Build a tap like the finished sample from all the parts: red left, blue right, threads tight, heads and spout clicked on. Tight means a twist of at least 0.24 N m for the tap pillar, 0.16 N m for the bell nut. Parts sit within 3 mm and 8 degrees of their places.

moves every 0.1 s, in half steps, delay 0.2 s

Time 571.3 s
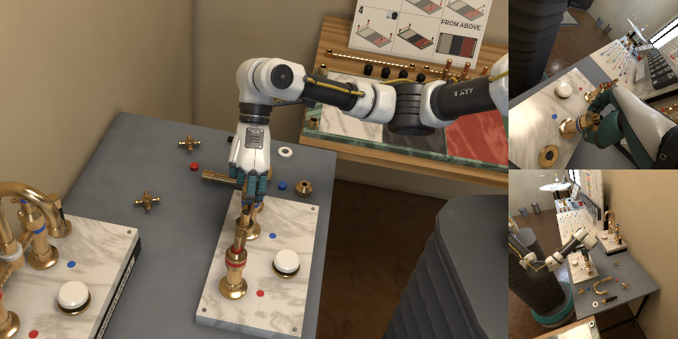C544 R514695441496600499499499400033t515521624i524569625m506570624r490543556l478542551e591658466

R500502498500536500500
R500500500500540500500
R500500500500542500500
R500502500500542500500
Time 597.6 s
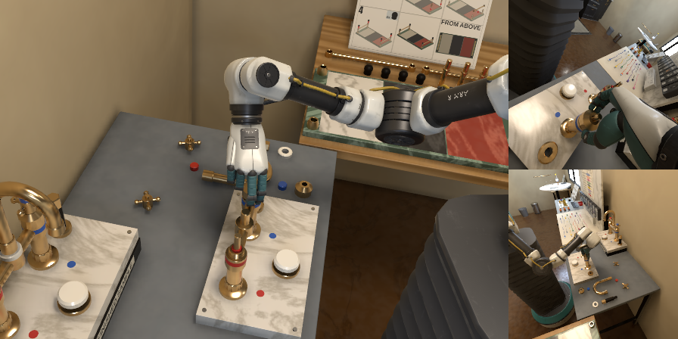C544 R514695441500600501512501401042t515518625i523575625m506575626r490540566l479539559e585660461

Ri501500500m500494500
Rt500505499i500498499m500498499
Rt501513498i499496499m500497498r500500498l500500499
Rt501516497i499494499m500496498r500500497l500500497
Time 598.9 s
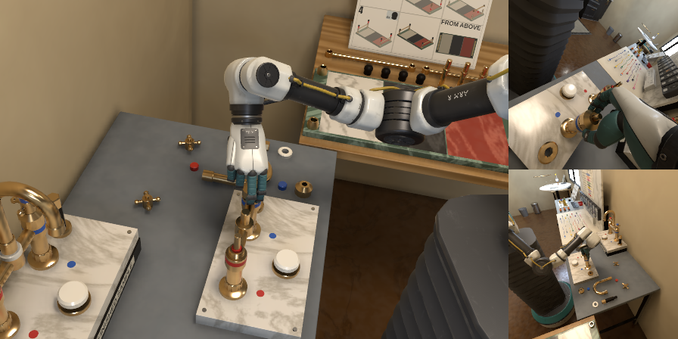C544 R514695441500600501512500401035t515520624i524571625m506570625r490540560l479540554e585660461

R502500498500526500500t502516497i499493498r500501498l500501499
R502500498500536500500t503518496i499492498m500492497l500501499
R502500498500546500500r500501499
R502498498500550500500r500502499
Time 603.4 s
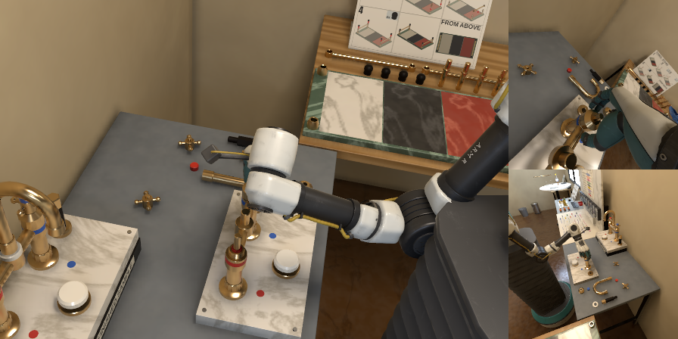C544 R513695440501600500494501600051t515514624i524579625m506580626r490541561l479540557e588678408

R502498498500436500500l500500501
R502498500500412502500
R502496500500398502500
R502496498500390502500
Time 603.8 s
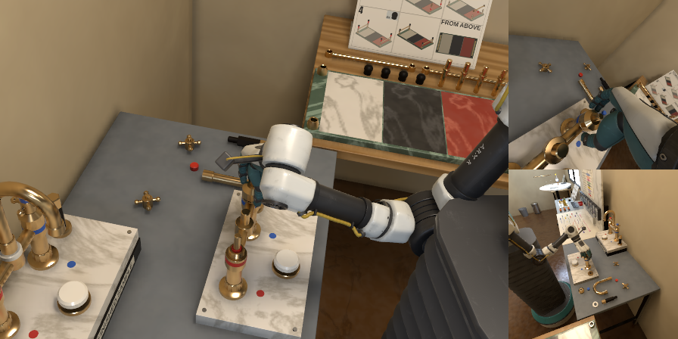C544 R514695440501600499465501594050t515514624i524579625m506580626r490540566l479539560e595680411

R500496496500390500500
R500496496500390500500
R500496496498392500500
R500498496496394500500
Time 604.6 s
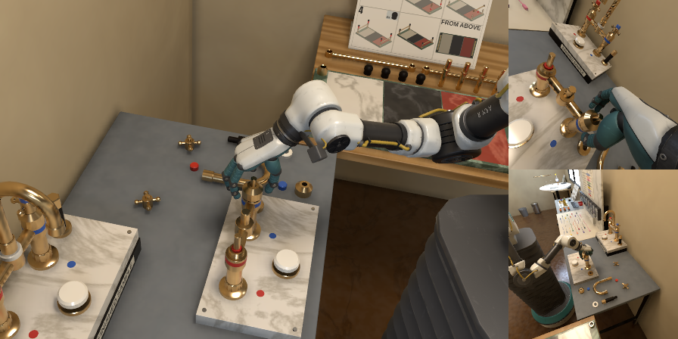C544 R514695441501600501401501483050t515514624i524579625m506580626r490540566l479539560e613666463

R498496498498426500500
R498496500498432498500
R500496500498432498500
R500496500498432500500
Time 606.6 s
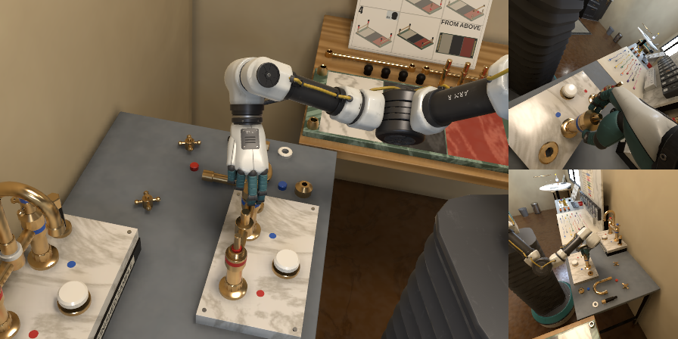C544 R514695441500600501512501401040t515519624i524574625m506574626r490540566l479539560e585660461

Rt501507499i499497499m500497498r500500499l500500499
Rt501515497i499495498m500494497r500500497l500500497
Rt501519496i499492498m500491497l501500497
Rr500500497
Rt500512498i499494499m500493498r500500497l501501498
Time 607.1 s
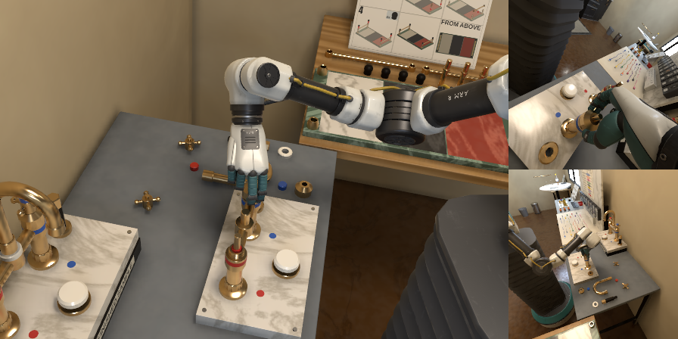C544 R514695441500600501512501401035t515521624i524571625m506571625r490540564l479539558e585660461

Rt500511498l500500498
Rr500500497l500500498
Rr500500497l500500498
hold
R500498500500504500500r500501497l500501498
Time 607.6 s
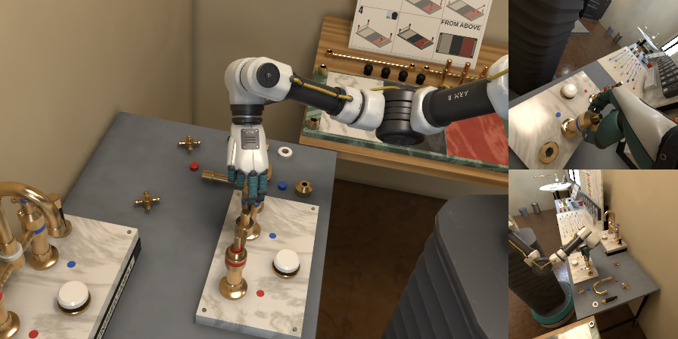C544 R514695441500600501512501401035t515521624i524570625m507571625r490540561l479540555e585660461

R500500500500510500500
R502500498500518500500t500513498l500501498
R502500498500524500500t500514497i499493499m499492498r499501499
R500500498500534500500t501516497i499492499m499491498l500501499
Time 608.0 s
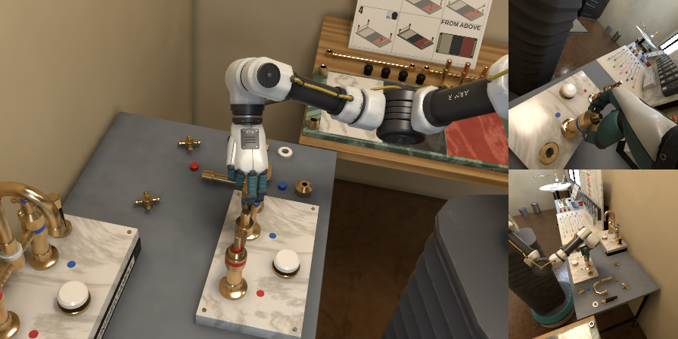C544 R514695441500600500509500400035t515521624i524570625m507571625r490541558l479540553e586660462

R500500498500544500500t502517496m499491497r499501499
R500500498500552500500m500491497r500501499
R500500500500554500500r500502499
R500500500500554500500
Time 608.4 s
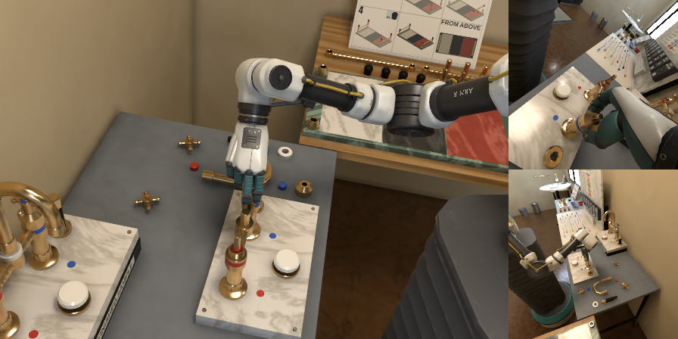C544 R514695441501600500487500401034t514521624i524570625m506570625r490542557l478542551e592658466

R500500498502554500500
R500498498502554500500
R500498498500554502500
R500500500500554502500
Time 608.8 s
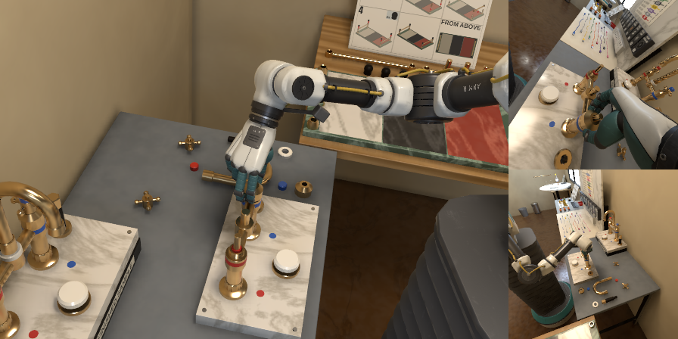C544 R514695441501600500453501412034t514521624i524570626m506571625r490543556l478542551e601655472

R500498500500554500500
R500498500502558500500
R500500498502564500500
R500500498502572500500t501514497
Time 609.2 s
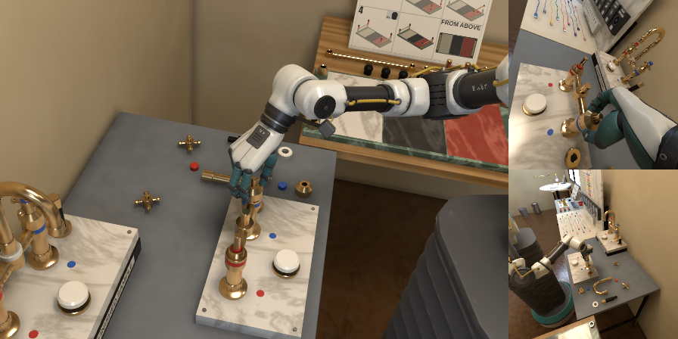C544 R514695441501600500424500435034t515522624i524570626m506571625r490543556l478542551e608654474

R500500498502580500500t501516497i499492498
R500500498502584500500
R500500498502586500500
R500500498502588498500
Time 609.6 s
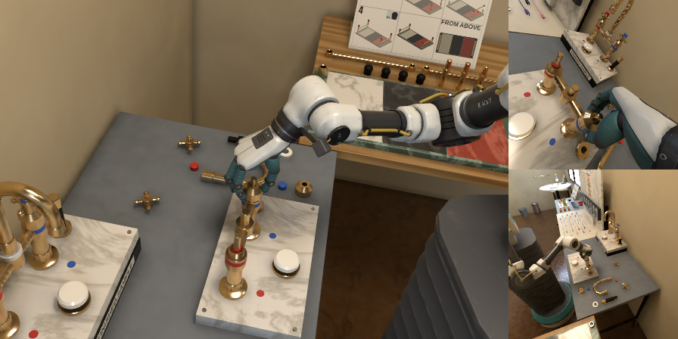C544 R514695441500600500404500471034t515521624i524570626m506571625r490543556l478542551e613665463

R502500498502586498500
R502500498502588498500
R502500498502586498500
R502500498502586498500
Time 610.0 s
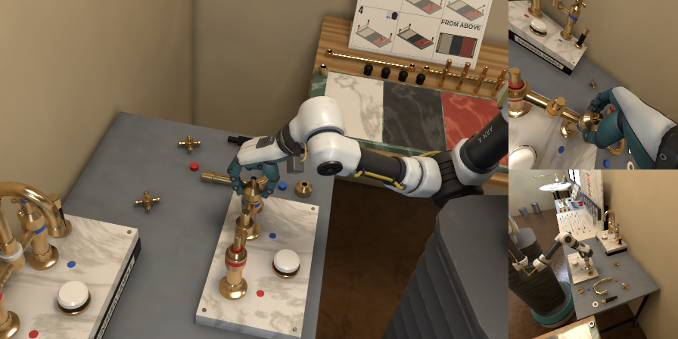C544 R514695440500600499407500536034t515521624i524570625m507571625r490543556l478542551e610679435

R502500498502586498500
R502500498502586500500
R500500498500584500500
R502498498500572498500
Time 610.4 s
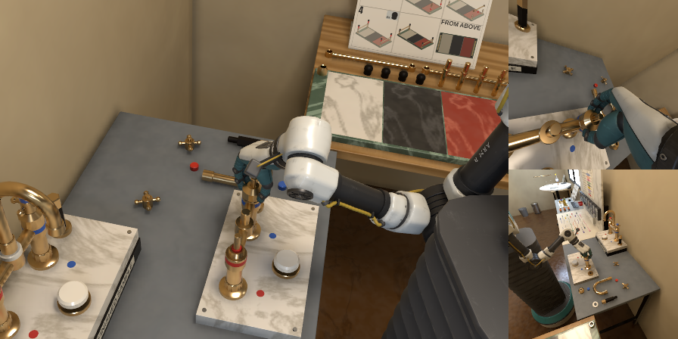C544 R514695440500600499443501582034t515521624i524570625m507571625r490543556l478542551e600681415

R502498498500556498500
R502498498502534498500
hold
R502498498500502500500
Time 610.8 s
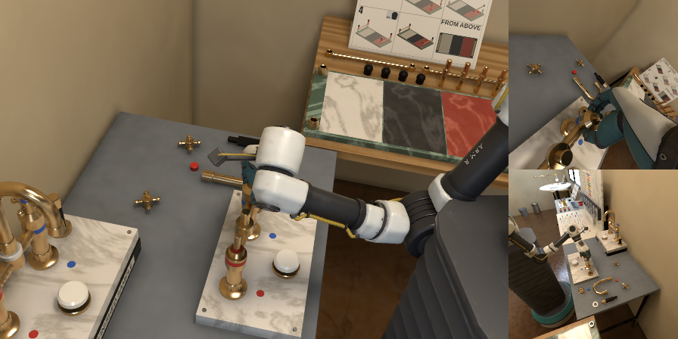C544 R513695441500600499489501599034t515521624i524570625m506571625r490543556l478542551e590679409

hold
hold
Rt501510498i499495499m500495499
Rt500502500i500499500m500499500
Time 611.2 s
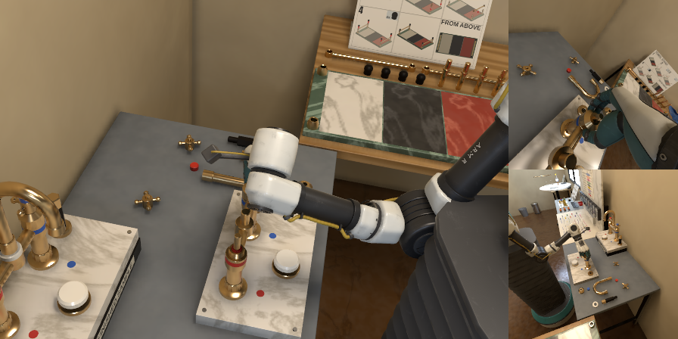C544 R513695441500600500495500600034t515521624i524570625m506571625r490543556l478542551e588678408

Rt500498500i500502500m500502500
Rt500496500i500504500m500504500
Rt500493500i500509500m500508500r500499501l500499501
Rt500493500i499508500r500500503l500500503
R500496498t500497500r500498506l500499503
Ri500501500r500499503l501497504
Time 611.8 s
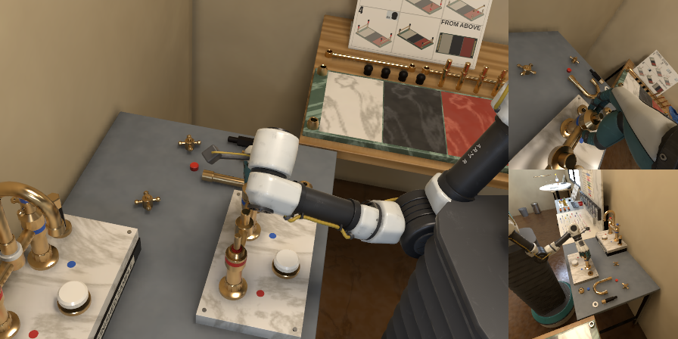C544 R514696441500600500495500600043t515517624i524574626m507575626r490543556l478542551e589678408

R500496498500496500500r500498506l501498505
R500496498500486500500r500499505l500500503
R500496498500472500500l500501503
R502496498500458500500l500500502
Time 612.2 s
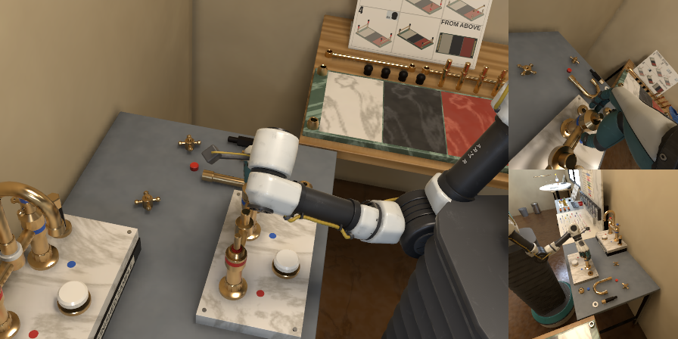C544 R513696441500600500494500600051t515514624i524579626m507580626r490541561l479539556e589678408

R502496498500440500500r500500501
R502496498500416500500
R502494498500398502500
R504494498500390502500
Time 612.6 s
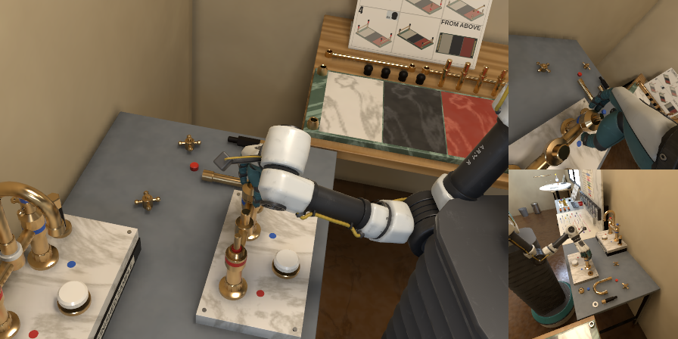C544 R513695440501600500468501595050t515514624i524579626m507580626r490540566l478539559e594680410

R502496498500388502500
R500498498498386500500
R500498496498388500500
R502496496498390500500
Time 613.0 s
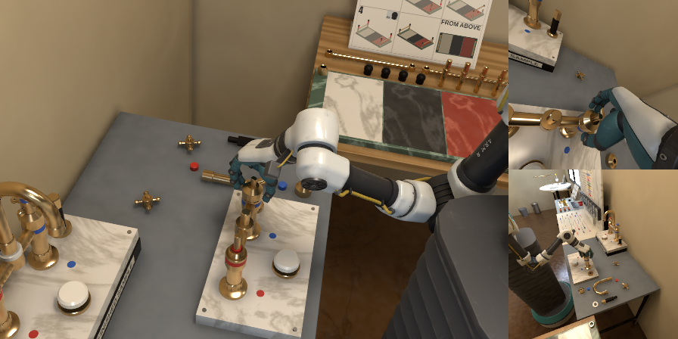C544 R514695441501600501413500550050t515514624i524579626m507580626r490540566l478539559e607681428

R502496496498394500500
R500496496498400500500
R500498498496408498500
R498496498496418498500
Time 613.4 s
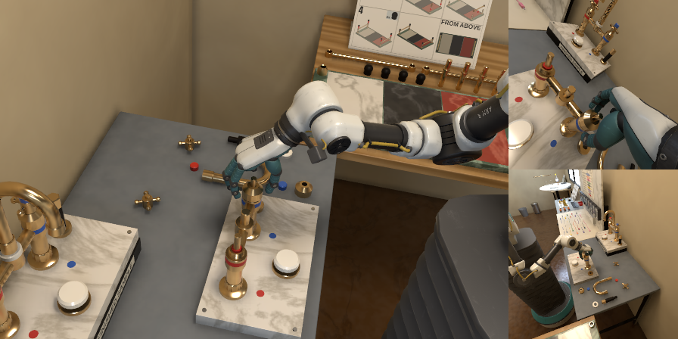C544 R514695441501600502403501476050t515514624i524579626m506580626r490540566l478539559e613666462

R498496500498426500500
R498498500498430500500
R498498498498432500500
R498496498498432500500
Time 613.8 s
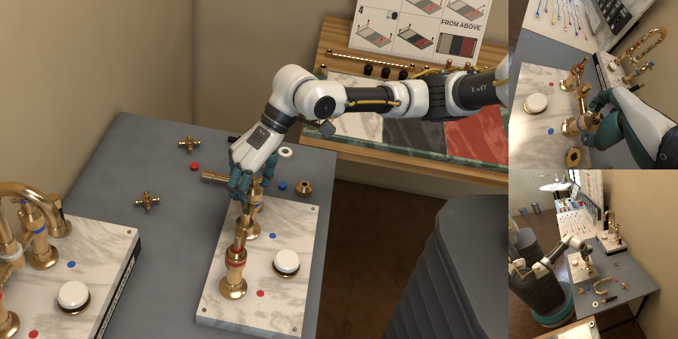C544 R514695441501600501432501427050t515514624i524579626m506580626r490540566l478539559e606654474

R500496498500432500500
R500496498500432500500
R500496496500436500500
R500496498500448498500
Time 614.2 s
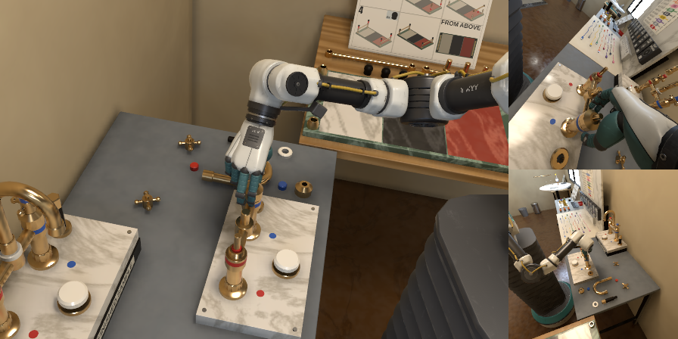C544 R514695441500600500467500406050t515514624i524579626m506580626r490540566l478539559e596657470

R500496498500464498500
R502498498500480500500
R502498498
hold
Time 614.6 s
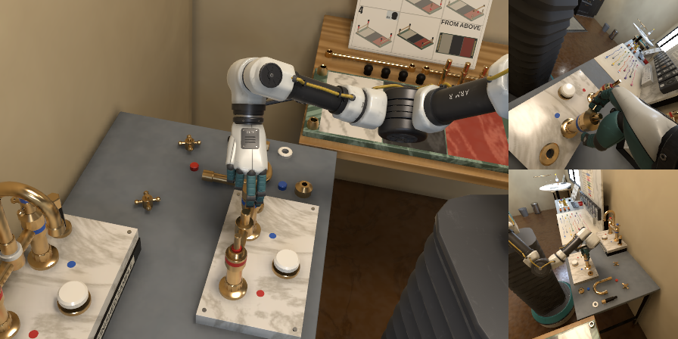C544 R514695441500600500509500400050t515514624i524579626m506580626r490540566l478539559e586659462

hold
Rt500505500i499495500m500494500
hold
Rt500505500i500494500m500494500
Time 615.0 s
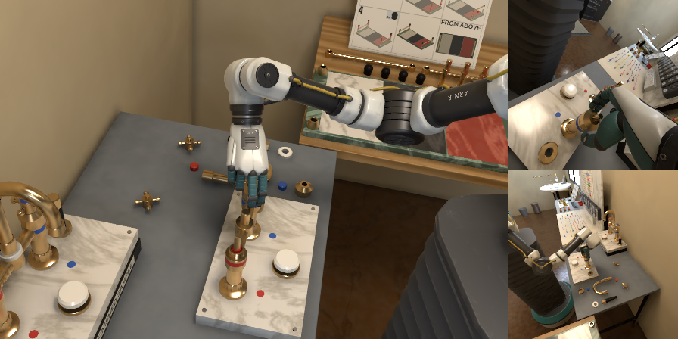C544 R514695441500600500512500401050t515514624i524579626m506580626r490540566l478539559e585660461

Rt500504500i500494500m500494500
Rt500504500i500494500m500494500
Rt500499500i500494500m500494500
Rt500504499i500497499m500498499
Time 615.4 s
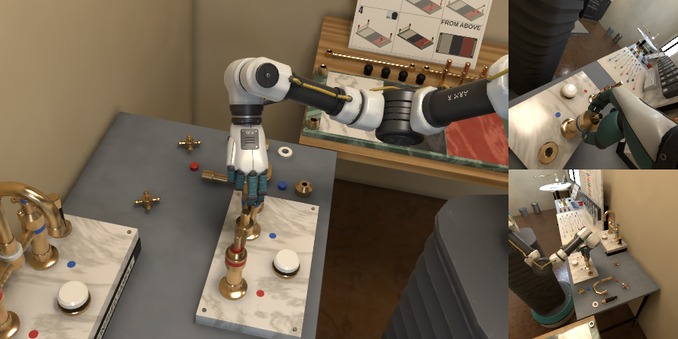C544 R514695441500600500512500401038t515519624i524572626m506572626r490540566l478539559e585660461

Rt501511498i499495499m500496498r500500498l501500498
Rt501518496i499493498m500494497r500500497
Rt502518496i499492498m499492497l501500497
Rt502518496i499490498m499491497r500500497
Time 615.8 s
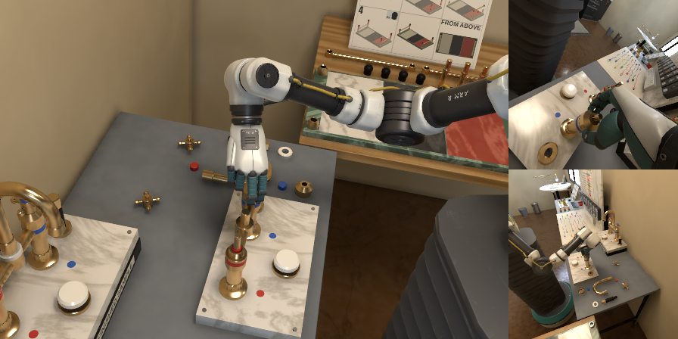C544 R514695441500600500512500401036t515520624i524570626m507570625r490540565l479539559e585660461

Rr500500497l501500497
R502496498502504500500
R502500498502510500500r500500497l500500498
R502500498500518500500l500500498
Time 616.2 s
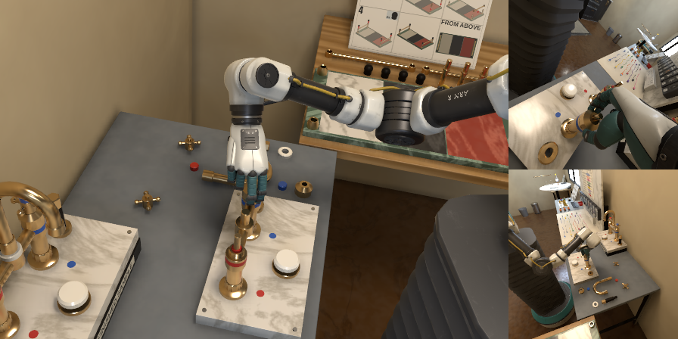C544 R514695441500600500512500401034t515521624i524570626m506570625r490540562l479539555e585660461

R502500498500524500500
R502500498500534500500r500501497l500501498
R502498496500544500500
R502498498500550500500
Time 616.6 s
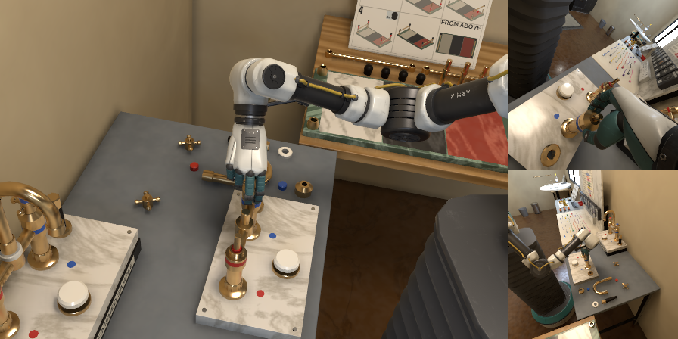C544 R514696441500600500499500400034t515521624i524570626m506570625r490540559l479539553e588659463

R502498498500552500500
R502498498500552500500r500501499l500501499
R502498498500554500500
R500498498500554500500
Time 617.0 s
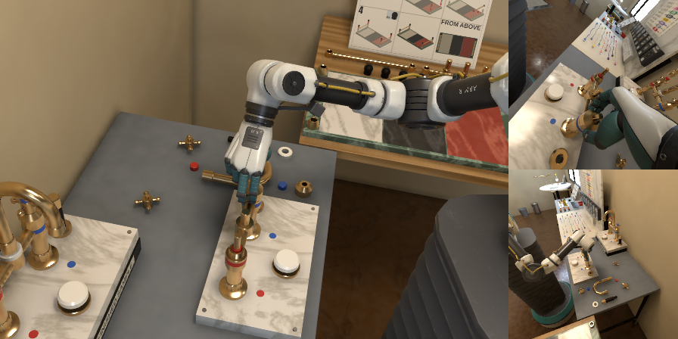C544 R514695441501600500470501405034t514521624i524570626m506570625r490541557l479540552e596657469

R500500498500554502500r499501499l500501500
R502500498502552502500
R502500498502552500500
R502500498500558500500
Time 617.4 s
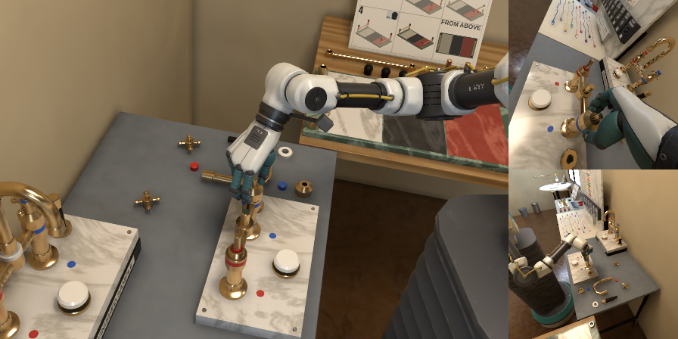C544 R514696441500600500434500424034t515521624i524570626m506570625r490542556l478542551e605654474

R502498498500566500500
R502500498502572500500
R502500498502580500500
R502498496502586500500
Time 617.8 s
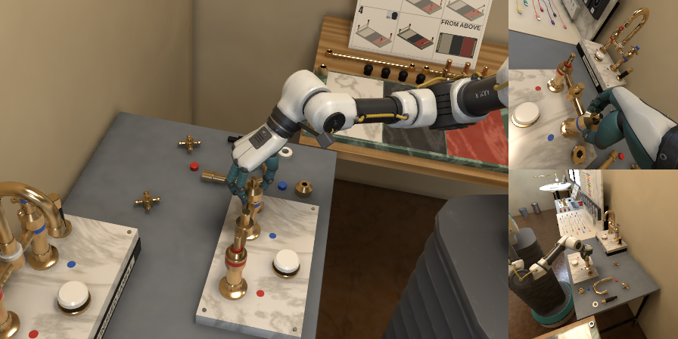C544 R514696441500600500410500457034t514521624i524570626m506570625r490542556l478542551e611658471

R502498496500586498500
R502498496500586498500
R500498498502588498500
R500498496502588498500
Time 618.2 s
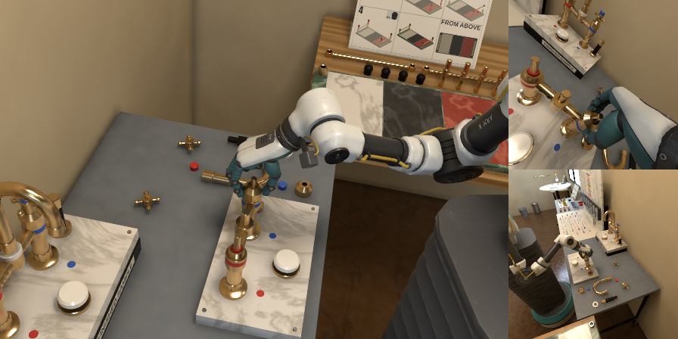C544 R514695441500600499401500512034t514521624i524570626m506570625r490542556l478542551e613673451

R500498496502588498500
R500498496502588498500
R500498496502588498500
R500498496502586498500
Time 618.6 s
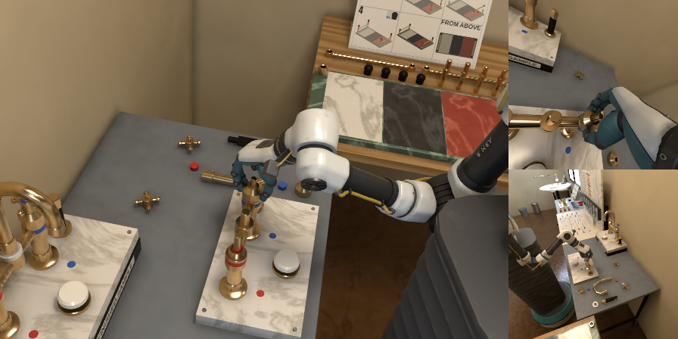C544 R514696441500600499425501566034t515521624i524570626m506570625r490542556l478542551e606681424

R500498496502586498500
R500498496500574498500
R500498496500558500500
R502498496500536500500
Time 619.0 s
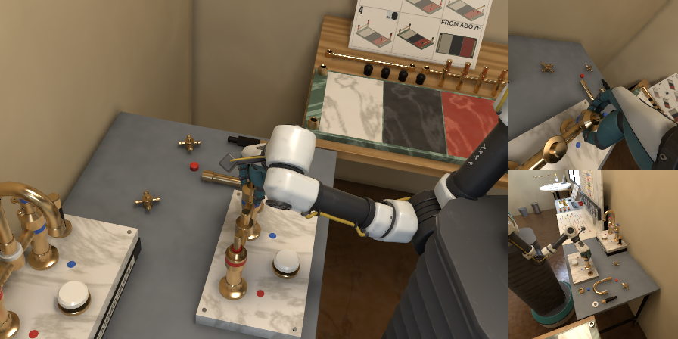C544 R514696441500600500468500595034t515521624i524570626m506570625r490542556l478542551e595680410

hold
R502498496500504498500t503516497m501492498r500501500
hold
Rt503517497
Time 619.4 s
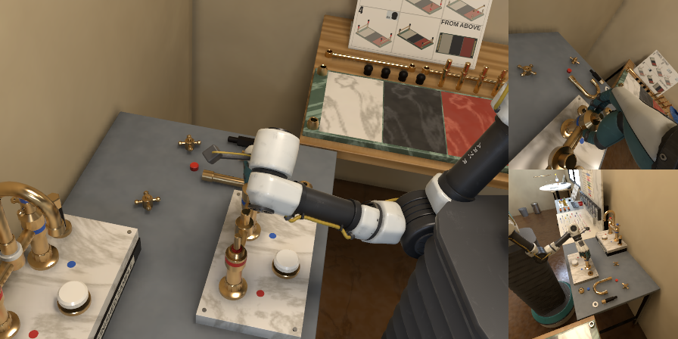C544 R513696441500600500495500600034t515521624i524570626m506570625r490542556l478542551e589678408

Ri498490497m500491497
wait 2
Rt501511498i499493498m500494498
Rt500503500i500498500m500499500
R500496496t500498500i500502500m500502500
Rt500496500i500503500m500503500
Rt500493500i500508500m500507500r500500501l500500501
Ri499509500m500508500r500498503l501498503
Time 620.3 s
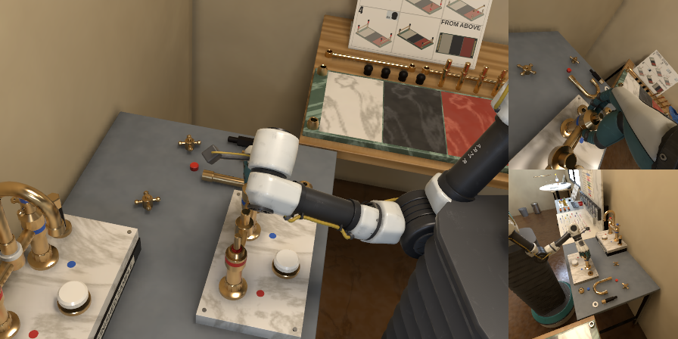C544 R514696440500600500495500600036t515520624i525571626m507572626r490543556l478542551e588678408

Rt500497500i499506500r500497504l501497504
Rm500502500r500497504l500499504
R502496500500498500500i500499500r500499506l500499502
R502496500500486500500l500500502
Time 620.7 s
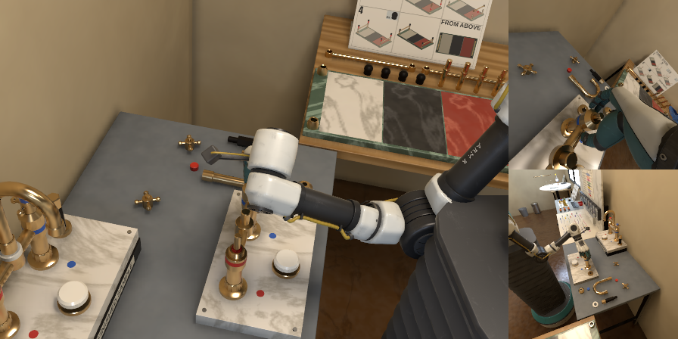C544 R513696440500600500495500600051t515514624i524580626m507580626r490541559l479540554e588678408

R502496500500472500500
R502496498500458500500r500500502l500500503
R502498498500444500500l500500502
R502498498500420500500r500500501
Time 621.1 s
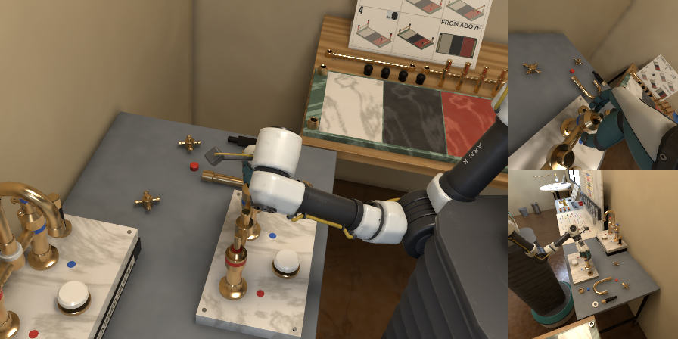C544 R513695440501600499486501599050t515514624i524579626m507580626r490540565l478539557e590679409

R502496498500400502500l501500501
R502496500500392502500
R502496500500388502500
R500496498500390500500
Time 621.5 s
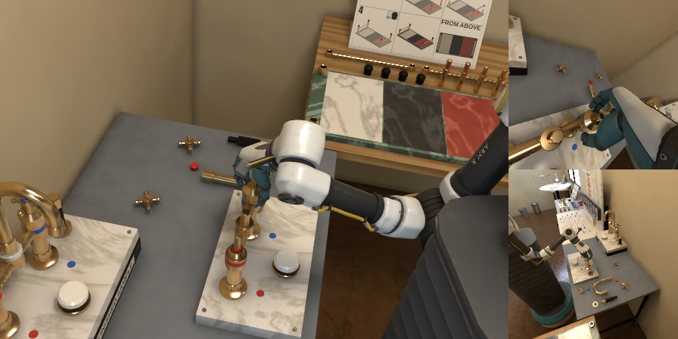C544 R514696440501600500447501585050t515514624i524579626m507580626r490540566l478539559e601681415

R500496496498392500500
R500498496498394500500
R500498496498394500500
R500496494496398500500
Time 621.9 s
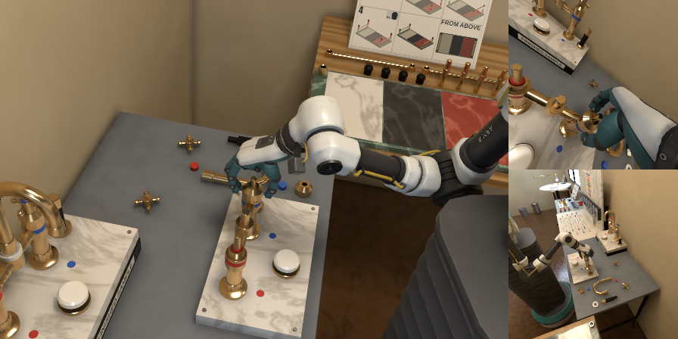C544 R514695441501600501403501526050t515514624i524579626m507580626r490540566l479539559e611676444

R500496496496404498500
R500496498498416500500
R498496498498424500500
R498496498498430500500
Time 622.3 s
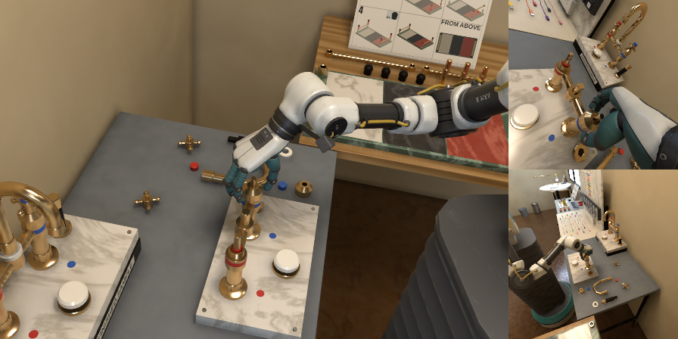C544 R515696441501600501414501449050t515514624i524579626m507580626r490540566l479539559e611659470

R498496498498432500500
R500496498498432500500
R500496498500432498500
R500496498500432498500
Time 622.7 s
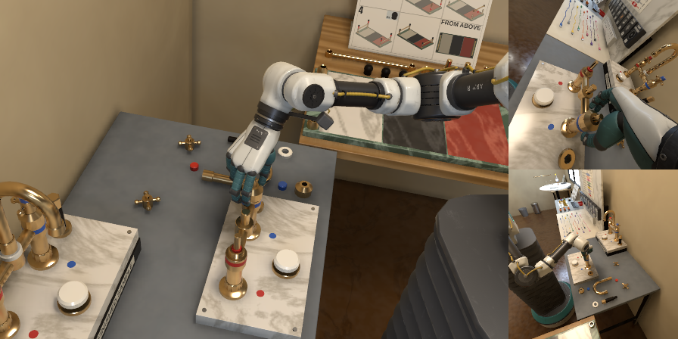C544 R514695441500600501444501417050t515514624i524579626m507580626r490540566l479539559e602655473

R500498498500434500500
R500498498500446500500
R500498498500460500500
R502496498500476498500
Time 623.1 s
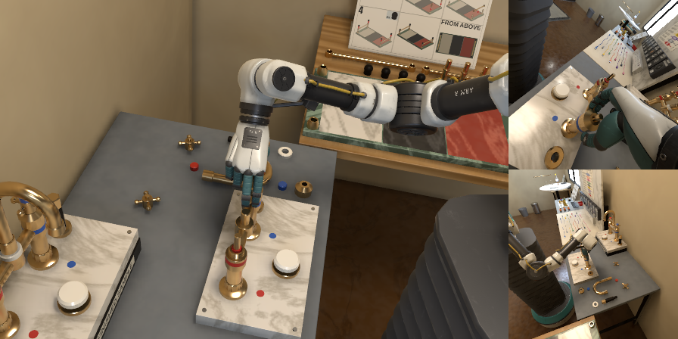C544 R514695441500600500487500401050t515514624i524579626m507580626r490540566l479539559e590659465

hold
hold
hold
hold
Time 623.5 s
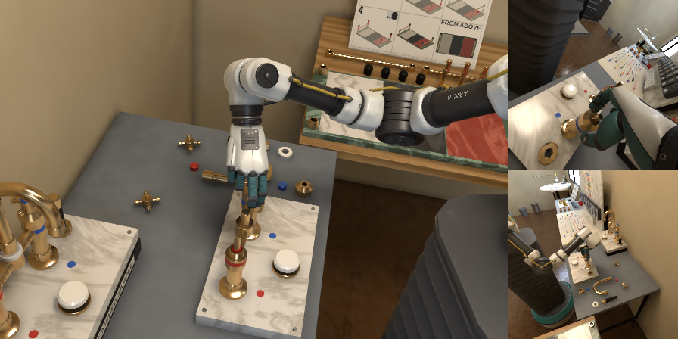C544 R514695441501600500512500401050t515514624i524579626m507580626r490540566l479539559e585660461

Rt500505500i500495500m500494500
hold
Rt500505500i500494500m500494500
Rt500504500i500494500m500494500
Rt500499500i500494500m500494500
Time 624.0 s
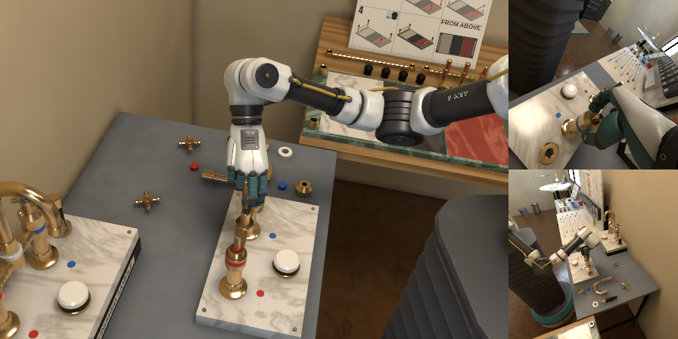C544 R514695441501600500512500401042t515518624i524575626m507575626r490540566l479539559e585660461

Ri500494500m500494500
Rt500501500i500498500m500498499
Rt500510499i499497499m499497498r500500499l500500499
Rt501516497i499494498m499494497r500500497l500500497
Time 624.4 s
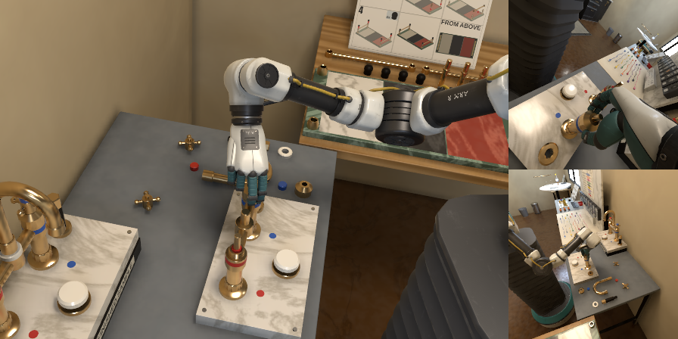C544 R514695441501600500512500401038t515517624i524570626m507570626r490540566l479539559e585660461

Rt501519496i499491497m499491497
Rt501517496r500500497
Ri499490498m500490497r500500497l501501498
Rl501501498
